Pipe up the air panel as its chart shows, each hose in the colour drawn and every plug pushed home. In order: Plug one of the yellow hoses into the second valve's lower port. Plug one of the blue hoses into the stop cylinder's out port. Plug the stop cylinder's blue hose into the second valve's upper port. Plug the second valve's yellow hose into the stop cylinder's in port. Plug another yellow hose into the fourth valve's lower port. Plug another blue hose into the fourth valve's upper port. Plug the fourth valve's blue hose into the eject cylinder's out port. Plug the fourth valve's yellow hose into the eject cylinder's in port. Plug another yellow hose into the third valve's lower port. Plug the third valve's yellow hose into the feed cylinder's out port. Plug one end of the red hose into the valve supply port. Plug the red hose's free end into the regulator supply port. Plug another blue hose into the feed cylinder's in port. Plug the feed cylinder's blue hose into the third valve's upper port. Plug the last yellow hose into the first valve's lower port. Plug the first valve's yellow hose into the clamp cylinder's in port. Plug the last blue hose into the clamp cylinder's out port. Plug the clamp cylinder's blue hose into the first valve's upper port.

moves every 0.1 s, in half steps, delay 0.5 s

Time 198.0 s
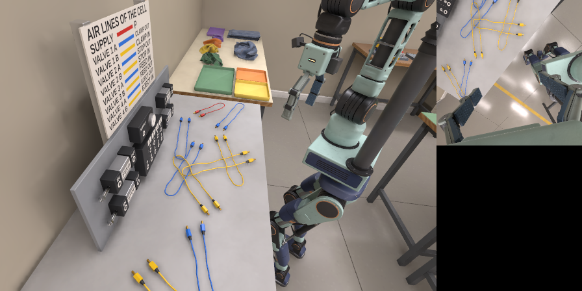C539 R561583400493600497567507574138e638509451

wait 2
R497504503502500501500
R492508507504500502500
R488514512506500501500
R484518517508500502500
R478522523512500503500
R476526528514500502500
R473532534516500503500e484500477
R469536539516500503500e483500475
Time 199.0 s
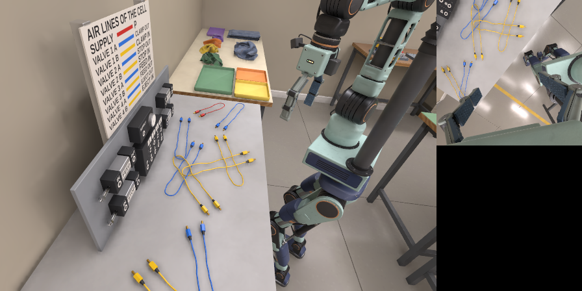C539 R560584401493600499567506574138e638509451

R467538542519500502500
R465542548522498501500
R464546554522496501500
R464548558520494500500
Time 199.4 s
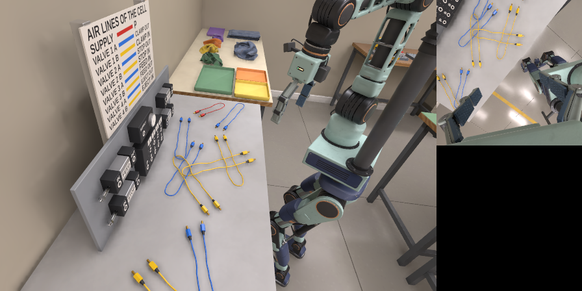C539 R555589406492599508567500575138e635509448

R465548561518492499500
R466552564519492498500e455506497
R468552565519490498500e451506506
R466558573518488495500e444508512
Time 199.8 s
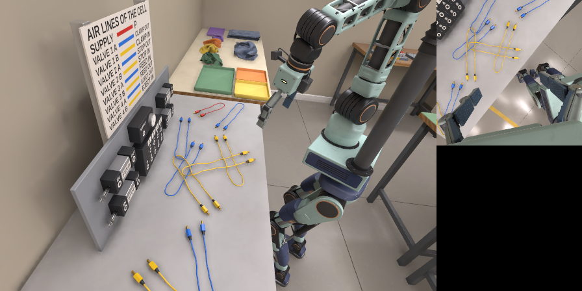C539 R547598416491597522566489574138e629509444

R468560569513488495500e448510518
R474558561511486496500e452512524
R478556558509484495500e454514532
R479556554505484494500e456514539
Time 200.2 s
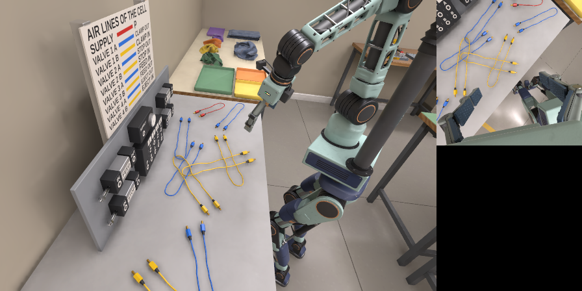C539 R540608428490593534562479576138e621510441

R481554551502484496500e461516546
R484552545499482497500e467516553
R486550540495482497500e472518560
R487546534492482498500e480518563
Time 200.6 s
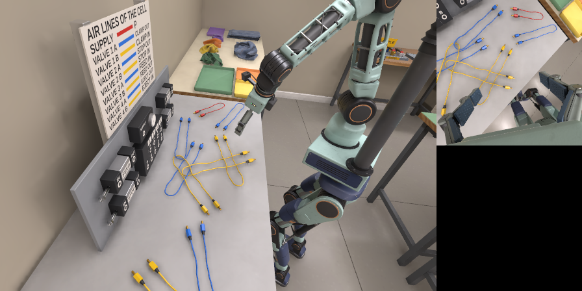C539 R534622443491590543553468579138e609512445

R485540528490482502500e487520567
R485534522489482504500e494520570
R483528518488484508500e501520569
R483522514487484509500e508520570
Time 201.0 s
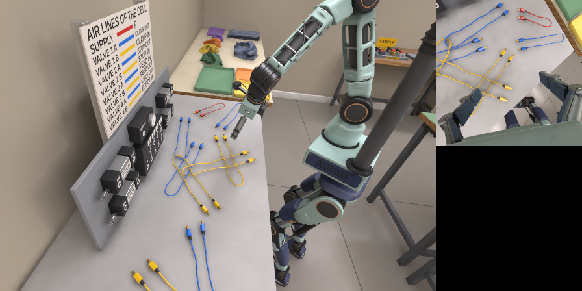C539 R529635455488590541540466585138e598517459

R482514511486484511500e516522569
R482506509488486512500e523522566
R481498509489488515500e526522563
R481492507489488515500e530520558
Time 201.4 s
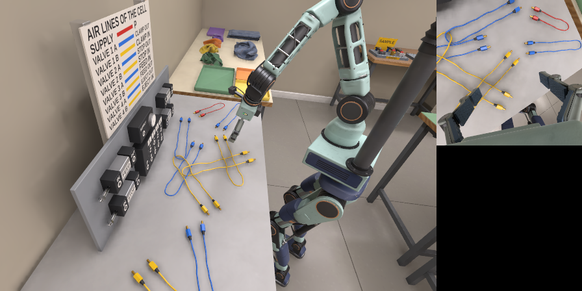C539 R526642460483593534530472591138e596520470

R481488507489490515500e533518553
R481484507491490516500e534518546
R481480507491492516500e535518543
R485478509493494515500e533516537
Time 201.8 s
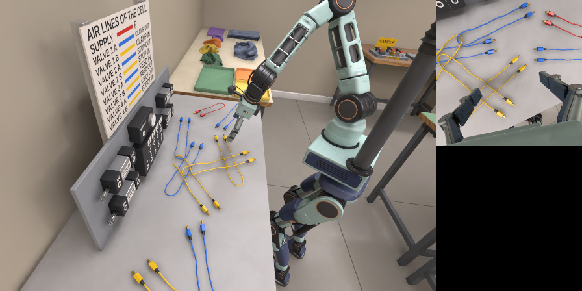C539 R522644462472593522521483596138e599525485

R486478507494494513500e530514531
R489480506496494514500e528510526
R490482507497496512500e526510521
R493486506496498509500e519508516
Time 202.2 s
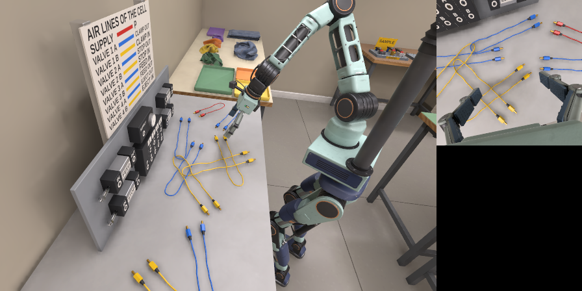C539 R518641464460591512515493599138e606529496

R494488504497498505500e515506511
R497492503500498504500e508504506
Re505502503
hold
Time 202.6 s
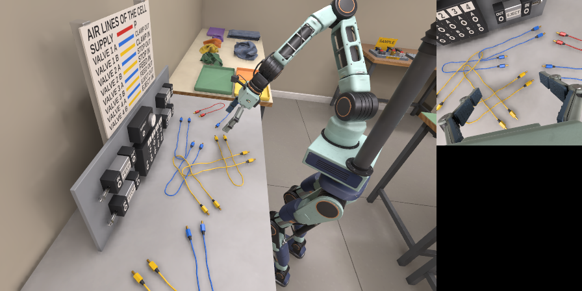C539 R515636465450586507511499599138e614533504

hold
hold
E509500
E532502
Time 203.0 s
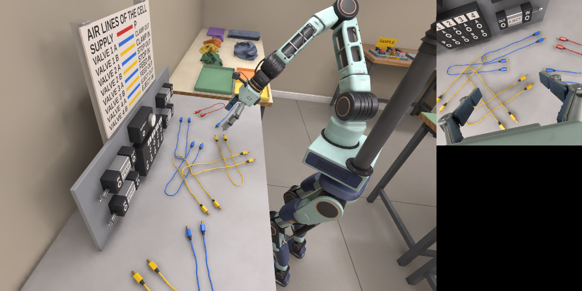C539 R515634466447585505509500600138e616534506

E564503
E597505
E623506
E638507
E639507
E626507
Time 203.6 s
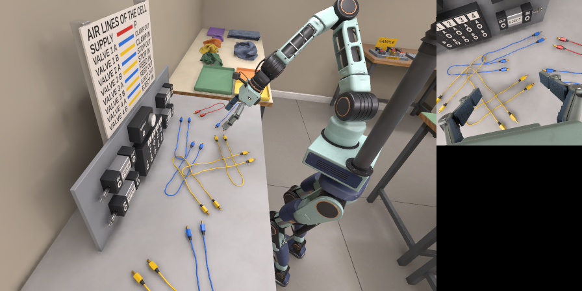C539 R515634466447585505509500600138e616534506

E600505
E565503
hold
hold
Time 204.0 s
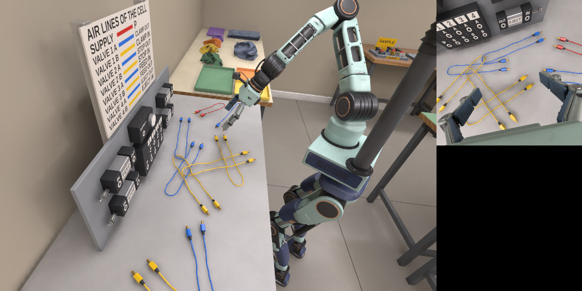C539 R515634466447585505509500600138e616534506

hold
hold
hold
hold
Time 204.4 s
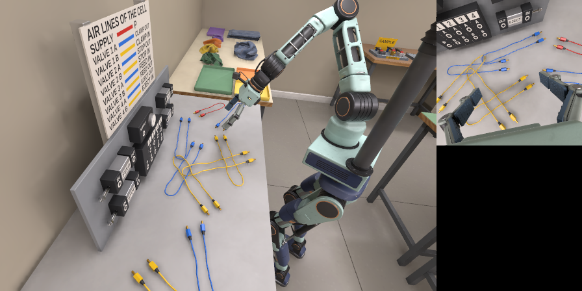C539 R515634466447585505509500600138e616534506

hold
B498503500
B495509500
B490517500
B486524500
B483529500
B482532500
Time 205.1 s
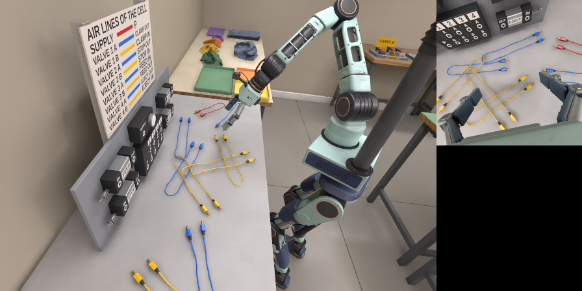C539 R515634466447585505509500600138e616534506

B482531501
B483528501
B486523500
B491516500
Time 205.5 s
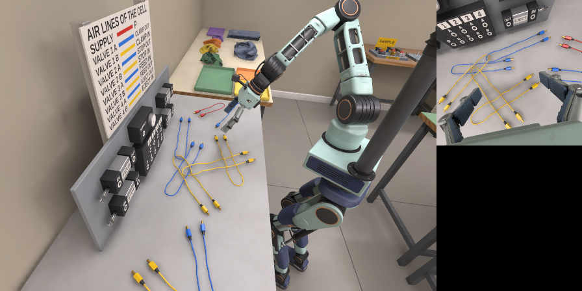C539 R513634459447585505509500600138e615534499

B496508500
hold
hold
hold
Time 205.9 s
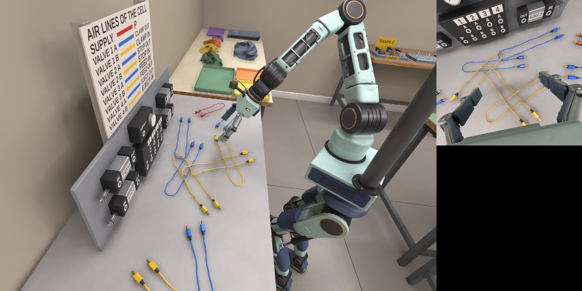C539 R510634442447585505509500600138e611534480

hold
hold
R497482474500486500460
R496462446500470500460
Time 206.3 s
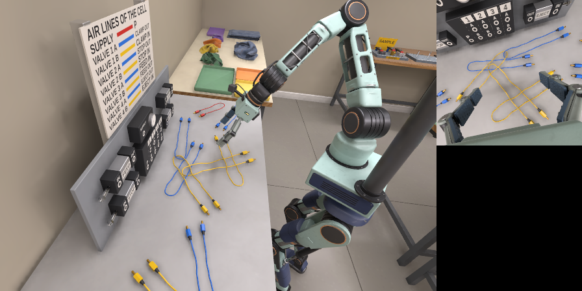C539 R510634438447585505509500600138e611533478

R494454428500456500460e501524524
R491456420500446500460e486544540
R492468422500440500460e473560547
R494480426498438500460e463570548
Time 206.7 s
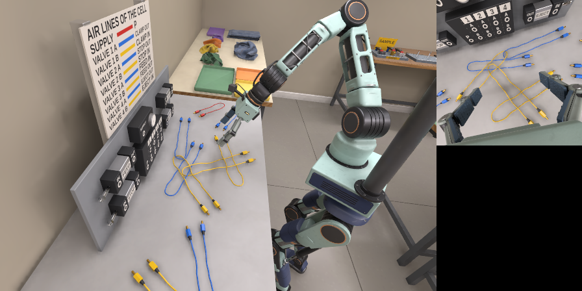C539 R510634438447585505509500600138e611534478

R495492434498438500460e452576543
R496502440500438500460e444582536
R496512446500438500467
R497518452498438500500
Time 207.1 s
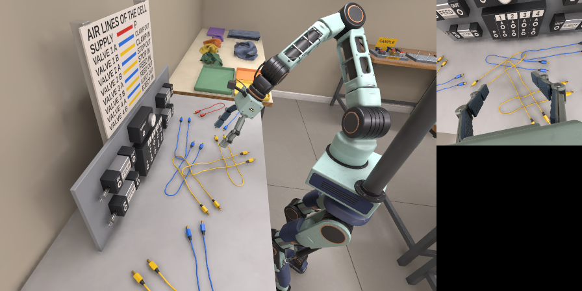C539 R508624422449585487473499596095e609541486

R497524458498438500500
R498530464500440500500e434578499
R500534466500440500500e433576491
R500536466500438500500e432570481
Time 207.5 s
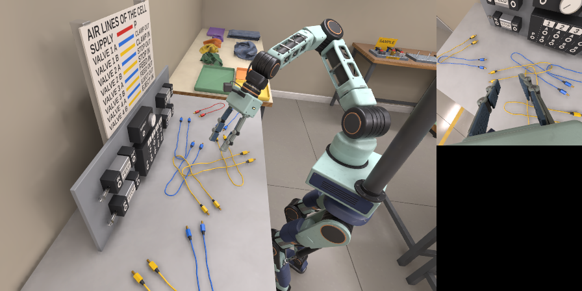C539 R508623410458585467437499578044e601554492

R499538468500438502500e430562469
R499540470500440502500e431554461
R499540470500438500500e431550453
R499540470500440500500e432540445
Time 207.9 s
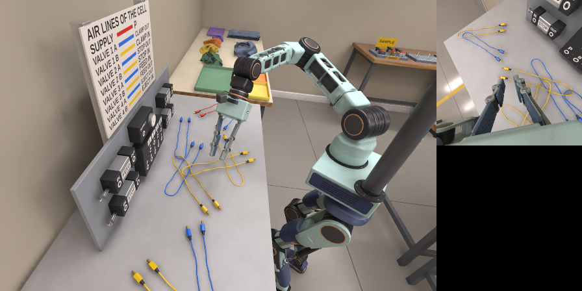C539 R507629399481585451407500537026e583576494

R499542470502442502500e435536439
R499546472502444502500e441530436
R500556478500456500500e456532448
R501564488500474500500e472532467
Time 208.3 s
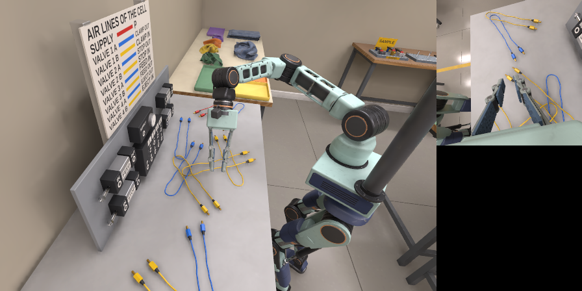C539 R507636393502585447400500497026e572586488

R500556496500488502500e491528489
R500542498
R500522498
R500506500
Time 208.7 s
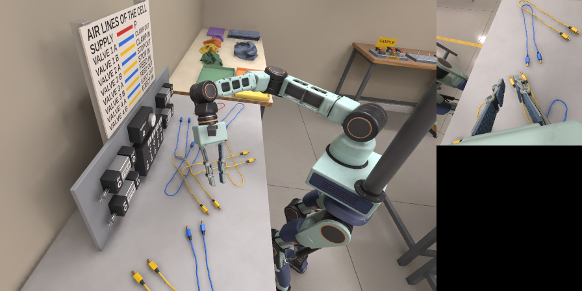C539 R507646387525585453411500454026e558594475

hold
hold
R498518504
R497538508
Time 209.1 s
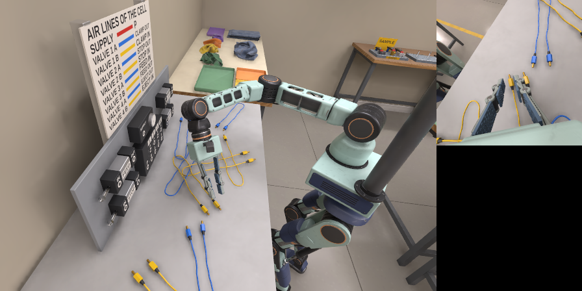C539 R507657385530585456418500443026e554600471

R497544506
R498536502
R500524500
R500512500
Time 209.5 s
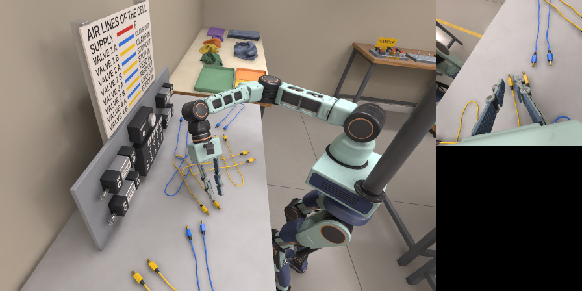C539 R507658385530585456418500443026e554600471

hold
hold
R500500500502500500475
hold
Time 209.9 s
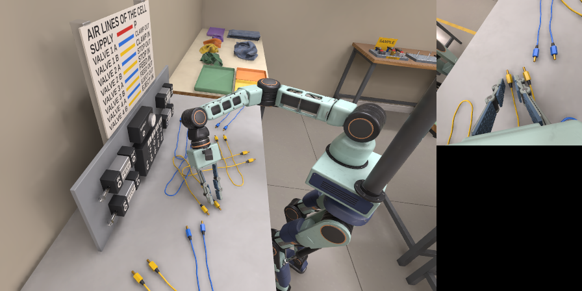C539 R506666386530585456418500443026e554604471

R500500500500500500500
hold
hold
hold
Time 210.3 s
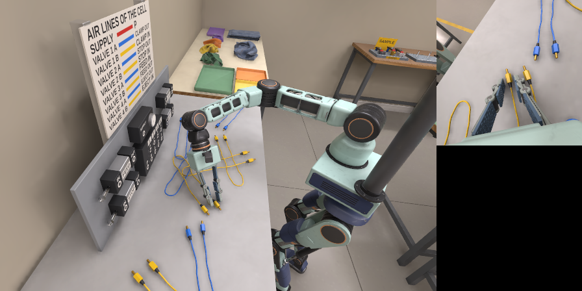C539 R506668386530585456418500443026e555605471

R498476502e498496498
R497450506500502500500e500482502
R488432517500518500500e512468521
R479432526500536500500e526464535
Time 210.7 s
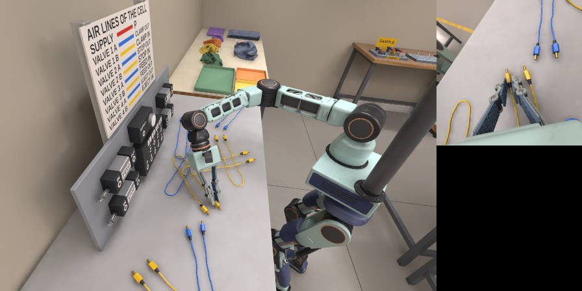C539 R506668386530585457418500443013e554604471

R472450535500550500500e539474548
R468472540498558500500
R466486540498564500500
R466486540500564500500
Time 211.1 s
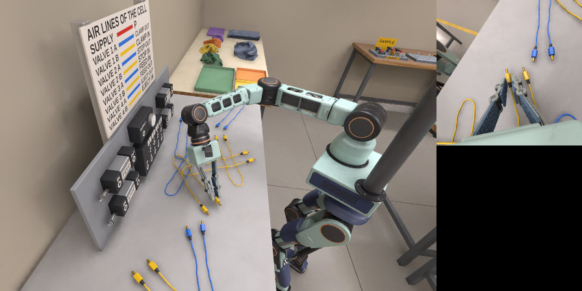C539 R506661387529585456416500445013e555603471

R466484540500564500500e548470539
R466488542500564500500e546470533
R466488542500564500500e543462528
R466484542500564500500e538450520
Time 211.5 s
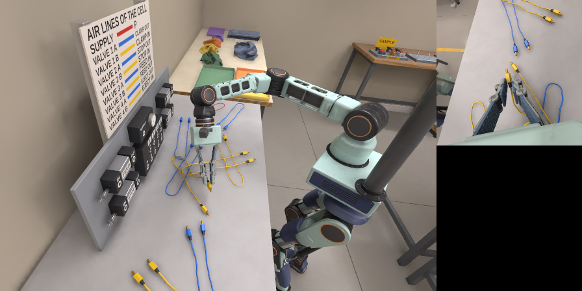C539 R499652395510585448402500481013e562596481

R466486542500564500500e533440510
R466486542500564500500e526436501
R466486542500564500500e519432492
R467486544500566500500e512428483
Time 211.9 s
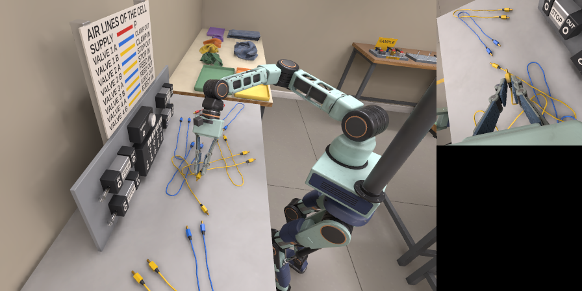C539 R492648404484585450404500530013e573590490

R468486544502566500500e503428472
R468486542502564500500e494432464
R468486542500564500500e488440459
R466488542500564502500e481452456
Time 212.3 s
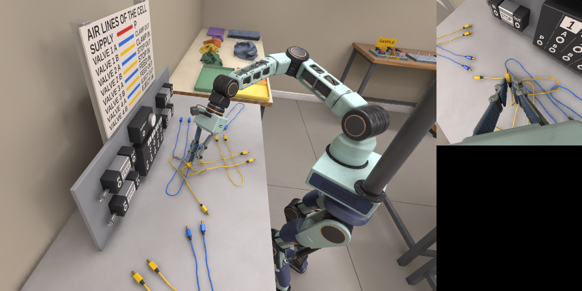C539 R483645414461585464433500574013e581574491

R460504539500558502500e467476457
R453524533500546500500
R448548524500528500500
R451560511
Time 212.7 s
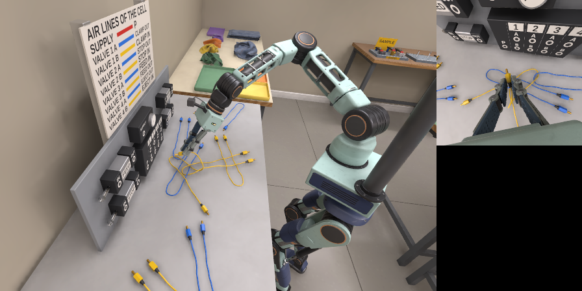C539 R477642422450585484470500595013e581563487

R458546505
R466526504
R482510502
R494502499
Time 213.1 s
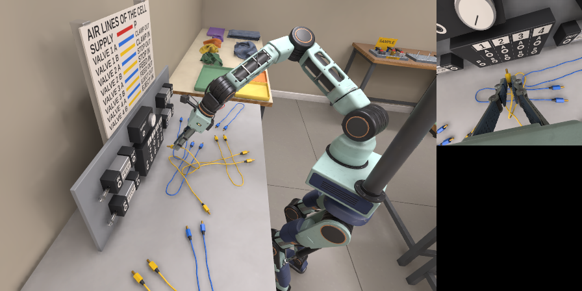C539 R468645430447585504508501600013e574558478

hold
hold
hold
hold
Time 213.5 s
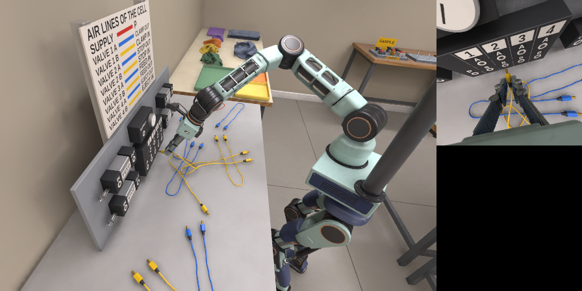C539 R460654431447585505510500600013e566565474

R496502500
R492504501
R488504501
R486502502e490514497
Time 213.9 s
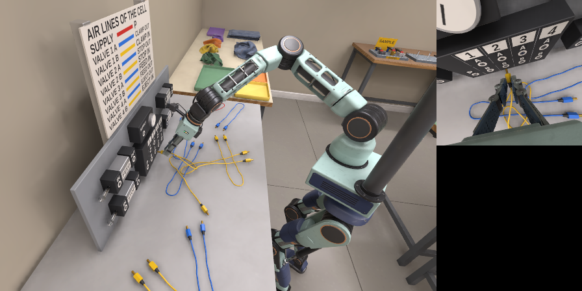C539 R459654431447585505510500600013e565565474

R484500502
R484500502
R480498502
R480500502500500502500
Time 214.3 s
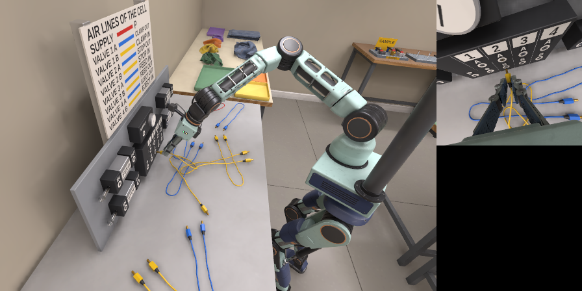C539 R458654431447585505509500600013e565566474

R480500502500500504500
R476498503
R474500503501500506500
R476500503
